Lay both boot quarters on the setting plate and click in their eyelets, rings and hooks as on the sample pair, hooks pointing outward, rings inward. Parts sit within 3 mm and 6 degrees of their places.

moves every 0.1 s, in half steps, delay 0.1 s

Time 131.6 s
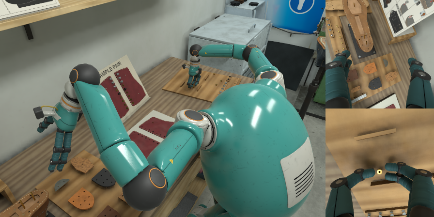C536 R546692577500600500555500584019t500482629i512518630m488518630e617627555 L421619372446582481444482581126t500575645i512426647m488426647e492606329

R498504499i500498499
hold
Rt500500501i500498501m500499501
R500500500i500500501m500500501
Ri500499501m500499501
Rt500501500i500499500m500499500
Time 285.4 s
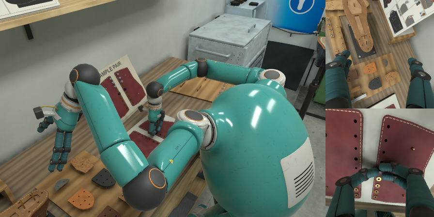C536 R492689467499600500537501593003t500489631i512507630m488511631e546630518 L421619372446582481444482580126t500575645i512426647m488426647e492606329

Rm500505500
Ri500507501
hold
hold
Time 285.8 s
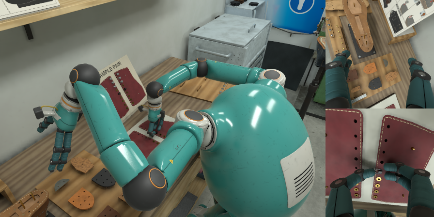C536 R492689467499600500537501593018t500482630i512516630m488517631e546630518 L421619372446582481444482580126t500575645i512426647m488426647e492606329

hold
R500496500
R501488498
R500474500
R501464502500502500500t500497500i500503500m500503500
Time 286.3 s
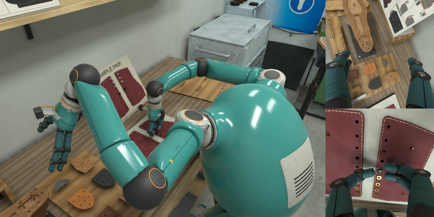C536 R492687466499600500537501593018t500481630i512517631m488517631e546629518 L421619372446582481444482581126t500575645i512426647m488426647e492606329

R511466513500504500500
R521472527500508500500t500498500
R540484549501514498500
R557494568501520498500
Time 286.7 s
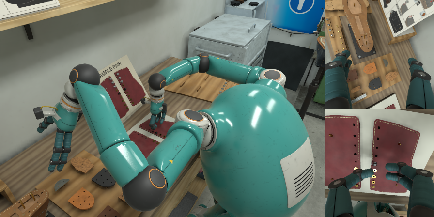C536 R497680473500600500543500590023t500479630i512520631m488520631e550625525 L421619372446582481444481580126t500575645i512426647m488426647e492606329

R572498583500526500500
R579498594500530500500
R581500596498530499500
R581502596499528498500
